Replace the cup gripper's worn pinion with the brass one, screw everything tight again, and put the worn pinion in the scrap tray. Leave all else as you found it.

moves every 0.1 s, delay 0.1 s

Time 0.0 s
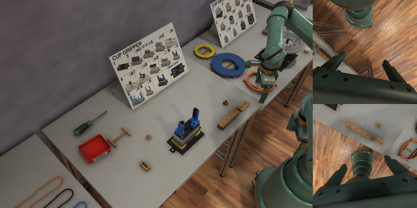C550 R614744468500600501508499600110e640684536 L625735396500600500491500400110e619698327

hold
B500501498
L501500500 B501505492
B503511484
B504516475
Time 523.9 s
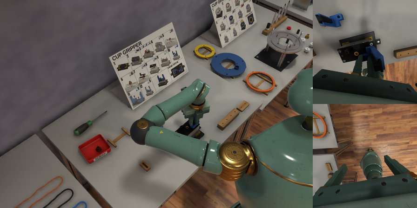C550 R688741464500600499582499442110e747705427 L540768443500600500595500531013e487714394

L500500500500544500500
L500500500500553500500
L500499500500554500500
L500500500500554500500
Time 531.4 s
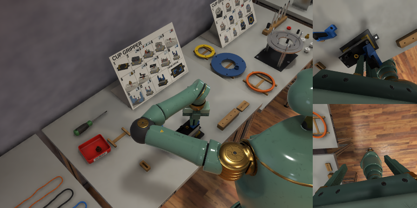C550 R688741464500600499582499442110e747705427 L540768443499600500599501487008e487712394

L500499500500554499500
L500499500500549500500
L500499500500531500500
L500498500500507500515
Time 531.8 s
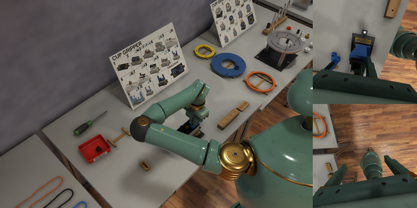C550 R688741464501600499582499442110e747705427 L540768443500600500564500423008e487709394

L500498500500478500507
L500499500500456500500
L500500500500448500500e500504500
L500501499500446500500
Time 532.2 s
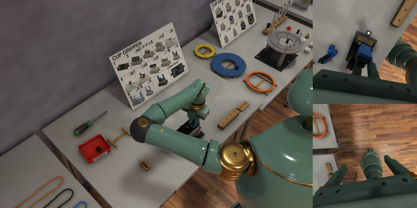C550 R688741464500600499582499442110e747705427 L540768443500600500589500454015e487710394

L500501500500446500500
L500501500500450500500
L500500500500469500500
L500500500500493501485
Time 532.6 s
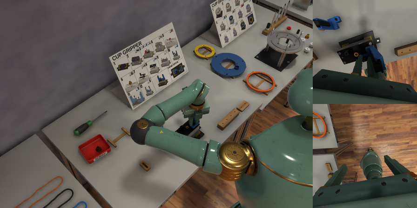C550 R688741464500600499582499442110e747705427 L540768443500600500596500528015e487713394

L501500499500522501500
L501499499500544500500
L500499499500552500500
L500499499500554500500
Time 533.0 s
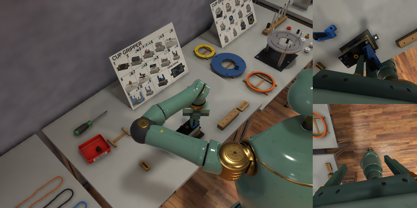C550 R688741464500600499582499442110e747705427 L540769443500600500599500487008e487712394

L500499500500554500500
L500499500500550500500
L500499500500530500500
L500498500500507500514
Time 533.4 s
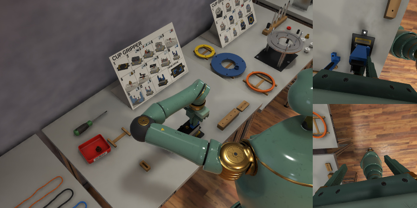C550 R688741464500600499582499442110e747705427 L540768443500600500563500423008e487709394

L500498500500479500507
L500499500500456500500
L499500500500447500500
L499500499500446500500e499505498
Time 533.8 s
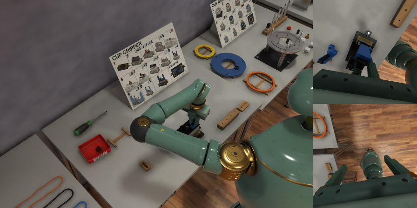C550 R688741464500600499582499442110e747705427 L540768443500600500589500454015e487710394

L500500499500446500500
L500500499500450500500
L500501500500469500500
L500500500500494501485
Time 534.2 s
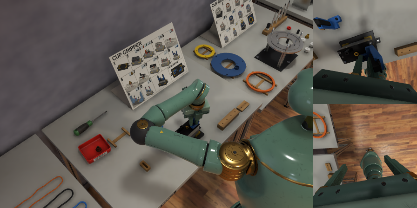C550 R688741464500600499582499442110e747704427 L540768443500600500596500528015e487713394

L500500499500522501500
L501500499500544500500
L500500499500553500500
L500500500500555500500
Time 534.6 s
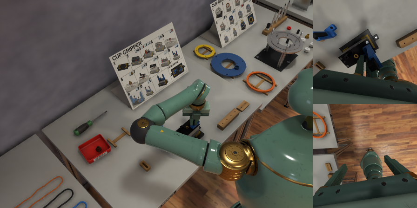C550 R688741464500600499582499442110e747704427 L540768443500600500599500487008e487712394

L500500500500554500500
L500500500500550500500
L500499500500530500500
L500498500500507500515
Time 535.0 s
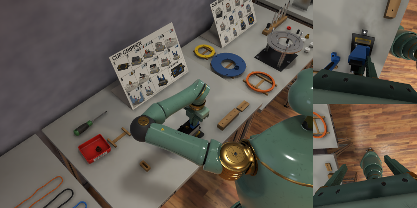C550 R688741464500600499582499442110e747704427 L540769443500600500563500423008e487709394

L500498500501478500507
L500499500501456500500
L500499500500447500500e500504501
L499500500500446500500
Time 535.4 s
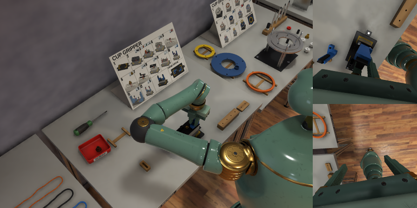C550 R688741464500600499582499442110e747704427 L540768443500600500589500454015e487710394

L500500500500446500500
L500501499500451500500
L500501499500469500500
L500500499
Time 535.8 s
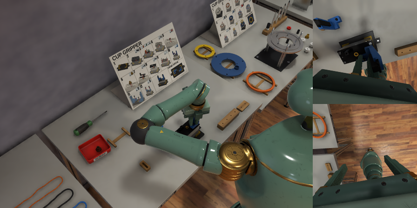C550 R688741464500600499582499442110e747705427 L540768443500600500596500528015e487713394

L500499499500499500500
L500499499500500500500
hold
L500500500
L500500500500504500485
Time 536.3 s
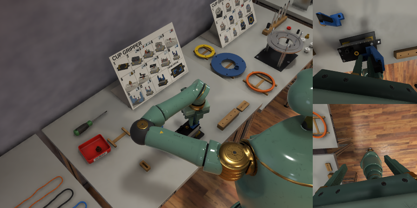C550 R688741464500600499582499442110e747705427 L540768443500600500595500532015e487714394

L500500500500523500500
L500500500500544500500
L500500500500552500500
L500500500500554500500
